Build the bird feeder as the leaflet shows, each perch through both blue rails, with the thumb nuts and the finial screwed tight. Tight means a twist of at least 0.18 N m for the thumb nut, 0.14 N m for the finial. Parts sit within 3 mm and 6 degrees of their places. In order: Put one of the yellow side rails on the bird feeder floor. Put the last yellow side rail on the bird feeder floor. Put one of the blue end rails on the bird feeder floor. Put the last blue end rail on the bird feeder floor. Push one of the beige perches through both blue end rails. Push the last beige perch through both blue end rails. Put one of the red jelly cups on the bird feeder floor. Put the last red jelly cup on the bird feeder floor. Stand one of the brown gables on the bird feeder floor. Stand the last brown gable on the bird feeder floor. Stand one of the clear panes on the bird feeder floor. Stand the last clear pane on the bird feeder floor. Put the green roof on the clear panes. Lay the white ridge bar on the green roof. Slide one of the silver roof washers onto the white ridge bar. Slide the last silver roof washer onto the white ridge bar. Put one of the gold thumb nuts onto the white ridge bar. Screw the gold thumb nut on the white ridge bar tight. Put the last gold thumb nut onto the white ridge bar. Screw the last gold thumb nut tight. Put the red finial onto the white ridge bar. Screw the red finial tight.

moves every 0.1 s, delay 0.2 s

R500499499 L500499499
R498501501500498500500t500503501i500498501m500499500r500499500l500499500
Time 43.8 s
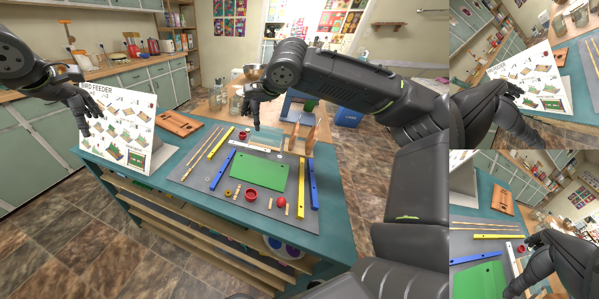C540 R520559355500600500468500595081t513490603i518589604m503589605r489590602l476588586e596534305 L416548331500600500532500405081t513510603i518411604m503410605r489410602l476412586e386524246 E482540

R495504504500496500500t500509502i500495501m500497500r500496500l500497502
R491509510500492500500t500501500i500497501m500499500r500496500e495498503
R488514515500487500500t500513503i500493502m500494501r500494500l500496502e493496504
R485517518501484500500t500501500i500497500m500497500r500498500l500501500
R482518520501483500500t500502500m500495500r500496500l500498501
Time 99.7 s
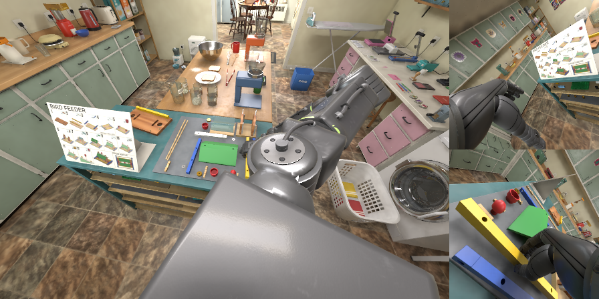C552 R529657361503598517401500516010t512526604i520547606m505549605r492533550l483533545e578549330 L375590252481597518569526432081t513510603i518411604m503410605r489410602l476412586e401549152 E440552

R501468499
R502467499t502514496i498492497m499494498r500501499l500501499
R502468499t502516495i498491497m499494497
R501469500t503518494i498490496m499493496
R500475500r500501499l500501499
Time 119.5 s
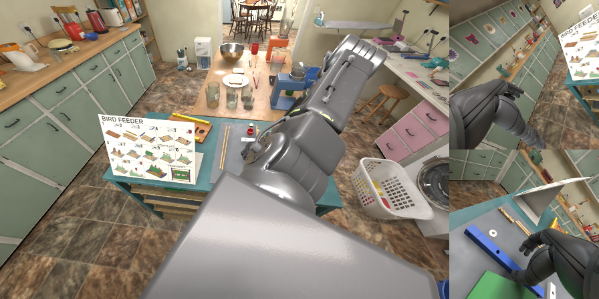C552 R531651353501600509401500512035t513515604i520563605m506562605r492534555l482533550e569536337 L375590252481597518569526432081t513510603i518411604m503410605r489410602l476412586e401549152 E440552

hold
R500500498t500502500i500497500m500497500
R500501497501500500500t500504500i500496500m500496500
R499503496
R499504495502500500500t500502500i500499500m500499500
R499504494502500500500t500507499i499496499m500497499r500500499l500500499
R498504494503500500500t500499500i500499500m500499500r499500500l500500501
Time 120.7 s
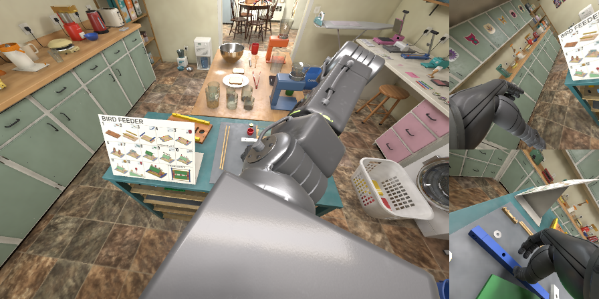C552 R530655351501599513401500512021t513522604i520556605m506557605r492534555l482533550e570540336 L375590252481597518569526432081t513510603i518411604m503410605r489410602l476412586e401549152 E440552

R501511499
R501511499
R501511499
R500509499
R500506499
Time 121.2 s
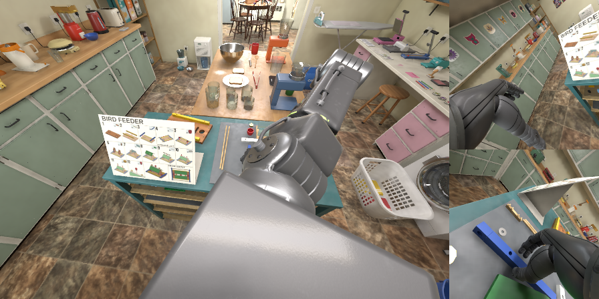C552 R530659350501599514401499512026t513520605i520558606m506558606r492534556l482533550e568544338 L375590252481597518569526432081t513510603i518411604m503410605r489410602l476412586e401549152 E440552

R500503499
hold
hold
hold
Rt499500500
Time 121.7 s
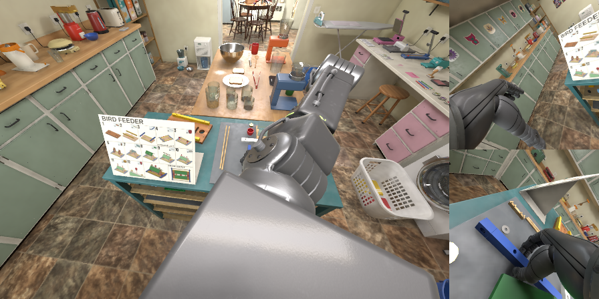C552 R530662350501599514401500512026t513520605i520559606m506558606r492534556l482533550e567546340 L375590252481597518569526432081t513510603i518411604m503410605r489410602l476412586e401549152 E440552

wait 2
Rt500506500i500494500m500494500
hold
Ri500494500m500494500
Rt500505500i500494500m500494500
Rt500505500i500494500m500494500
Rt500500499m500499500
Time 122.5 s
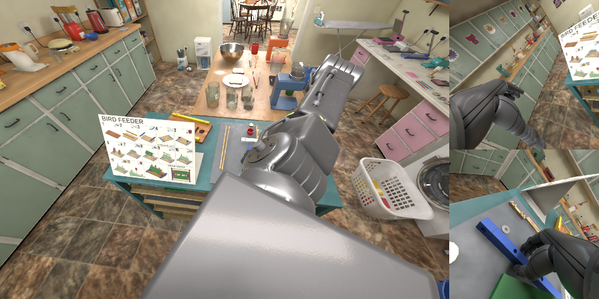C552 R530662350501599514401500512015t513525605i520553606m506552606r492534556l482533550e567546340 L375590252481597518569526432081t513510603i518411604m503410605r489410602l476412586e401549152 E440552

Rt501508497i499497498m499496497r500500499l500500499
Rt502515495i499495497m499494496r500500497l500500498
Rt502521493i499493497m499492496l501500498
Ri499492497l501500498
Rt502518494r500500498l501500498
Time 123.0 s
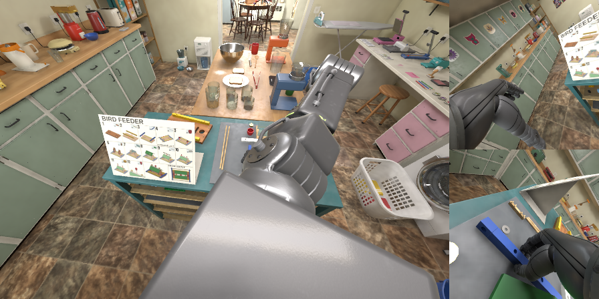C552 R530662350501599514401500512012t513526604i520550605m505550605r492534554l482533549e567546340 L375590252481597518569526432081t513510603i518411604m503410605r489410602l476412586e401549152 E440552

Ri498491497m500491496r500500498
R501497499r500500498l500500498
R501492500
R501487500t501518494r500500498l500500498
R500485500
R499482501
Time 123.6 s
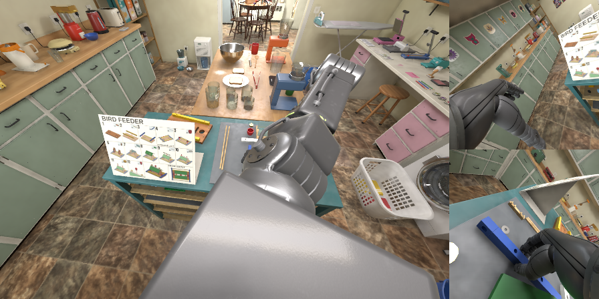C552 R530661350501599514401500512011t513527604i520550605m506550605r492534551l483533546e567546339 L375590252481597518569526432081t513510603i518411604m503410605r489410602l476412586e401549151 E440552

R498477503r500501498l500501498
R497472505
R497469506
R497468507
R496467509r499501499l500501499
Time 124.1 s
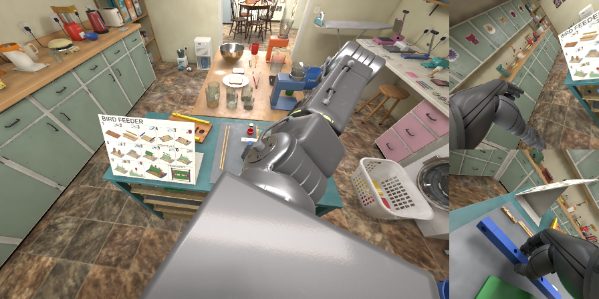C552 R530653352501599514401500512011t513527604i520550605m506550605r492534548l482534544e571538336 L375590252481597518569526432081t513510603i518411604m503410605r489410602l476412586e401549152 E440552

R496470509
R496476507
R497484504
hold
hold
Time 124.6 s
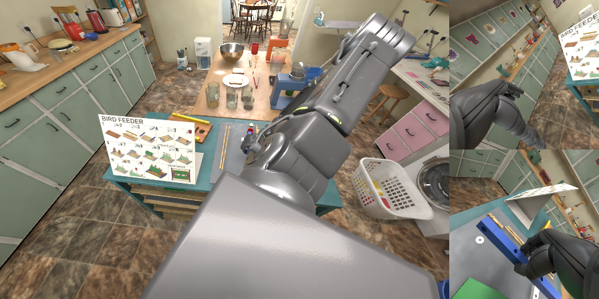C552 R528639356502599514401500512011t513527604i520550605m506550605r491535547l482535543e571527332 L375590252481597518569526432081t513510603i518411604m503410605r489410602l476412586e401549152 E440552

hold
R501499499
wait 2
R498499505500501500500
R496500511500503500500
R493500520500507500500
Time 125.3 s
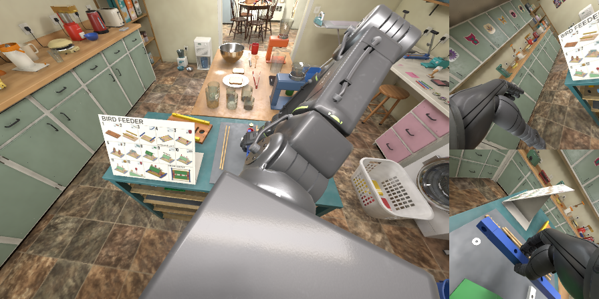C552 R527638356501599514401500512011t513527604i520550605m506550605r491535547l482535543e570525332 L375590252481597518569526432081t513510603i518411604m503410605r489410602l476412586e401549152 E440552

R491501528501509500500
R489500533501511500500
R487500535501511500500
R486499534501511500500
R486499534501511500500
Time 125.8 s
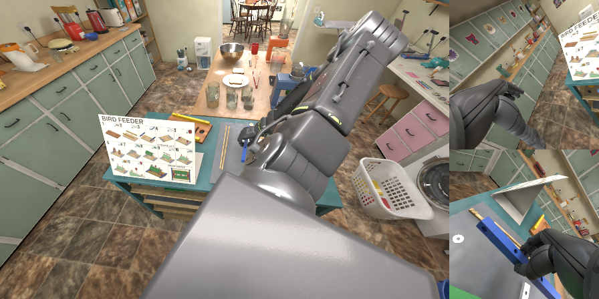C552 R524638366503599514402500522011t513527604i520550605m506550605r491535547l482535543e569528334 L375590252481597518569526432081t513510603i518411604m503410605r489410602l476412586e401549152 E440552

R487500534501511500500
R487501534501512500500
R489501534501512499500
R489500534501511500500
R489500535501511500500
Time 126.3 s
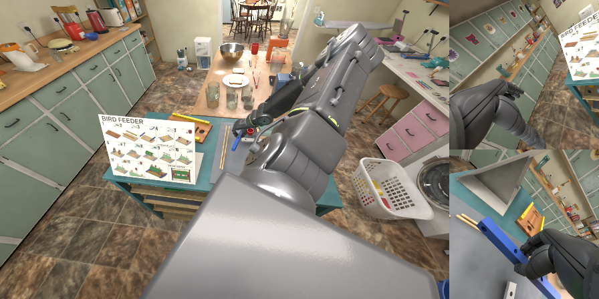C552 R518639381505599513408500538011t513527604i520550605m506550605r491535547l482535543e567534338 L375590252481597518569526432081t513510603i518411604m503410605r489410602l476412586e401549151 E440552

R488500536501511500500
R487500536501511500500
R487499535501511500500
R490499529501509500500
R493499522501507500500
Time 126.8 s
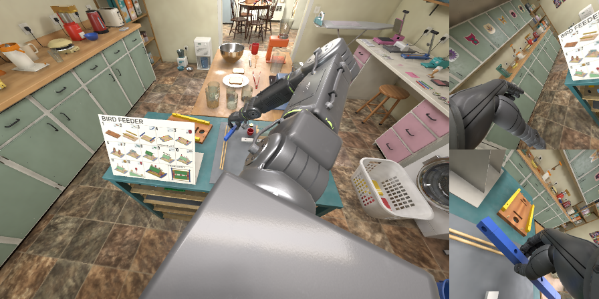C552 R512640396508599513416500554011t513527604i520550605m506550605r491535547l482535543e562541342 L375590252481597518569526432081t513510603i518411604m503410605r489410602l476412586e401549151 E440552

R497499512
hold
hold
hold
hold
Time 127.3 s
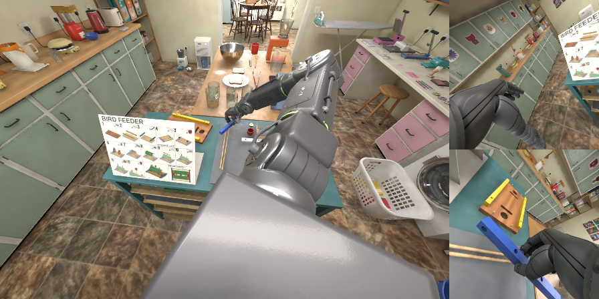C552 R509640405509599512421500562011t513527604i520550605m506550605r491535547l482535543e560547344 L375590251481597518569526432081t513510603i518411604m503410605r489410602l476412586e401549151 E440552

B505499504
B515497511
B526494519
B535492526
R496501503500500499500 B543491532
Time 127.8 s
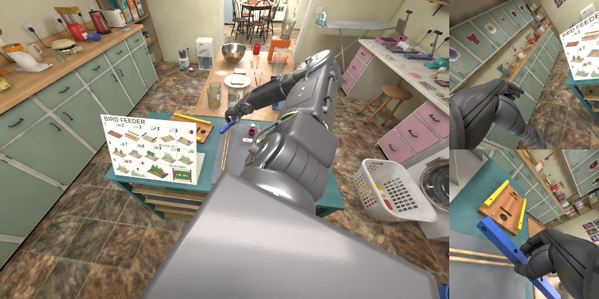C552 R508639406509599513421499562011t513527604i520550605m506550605r491535547l482535543e558547345 L374590252481596518568526432081t513510603i518411604m503410605r489410602l476412586e399549153 E440552

B549490536
B553489539
B555489541
B555489541
B552490538
